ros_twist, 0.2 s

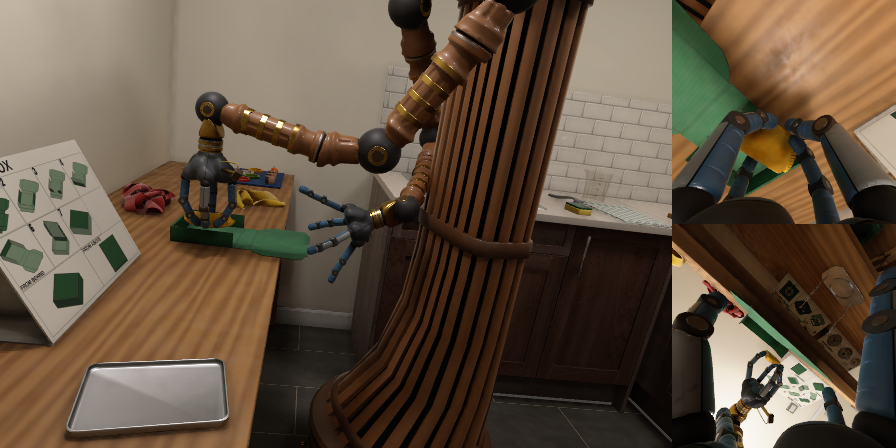R 338 -106 866, 88 -24 -41, 27 96 0, 195, tips 0 -110 179, 143 0 160, 1 110 179, -145 0 158. L 643 -58 923, 0 0 -100, 22 98 0, 71, tips 0 15 179, 25 -1 180, -1 -76 180, -22 2 179. Camera 733 1163 1297, -33 -90 -28, -94 30 13

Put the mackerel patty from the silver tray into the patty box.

right_twist: {linear: {x: 0.000, y: -0.002, z: 0.000}, angular: {x: 0.00, y: 0.00, z: 0.00}}
right_gripper: {position: 0.195}
right_thumb: {thumb_x: 0.000, thumb_y: 0.000, thumb_z: 0.000}
right_index: {index_x: 0.000, index_y: 0.000, index_z: 0.000}
right_middle: {middle_x: 0.000, middle_y: 0.000, middle_z: 0.000}
right_ring: {ring_x: 0.000, ring_y: 0.000, ring_z: 0.000}
left_twist: {linear: {x: -0.024, y: -0.167, z: 0.000}, angular: {x: 0.01, y: 0.00, z: -0.08}}
left_gripper: {position: 0.057}
left_thumb: {thumb_x: 0.000, thumb_y: 0.000, thumb_z: 0.000}
left_index: {index_x: 0.000, index_y: 0.000, index_z: 0.000}
left_middle: {middle_x: 0.000, middle_y: 0.000, middle_z: 0.000}
left_ring: {ring_x: 0.000, ring_y: 0.000, ring_z: 0.000}
